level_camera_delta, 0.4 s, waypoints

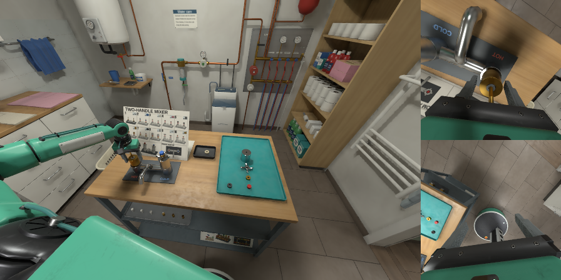R 522 344 113, 0 100 0, 57 0 -82, 110. L -415 571 510, 0 100 0, -99 0 -17, 62. Base. Camera 1486, 0 65 76, 100 0 0

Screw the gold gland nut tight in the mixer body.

R500500500 L500501500500399500500 B500500500
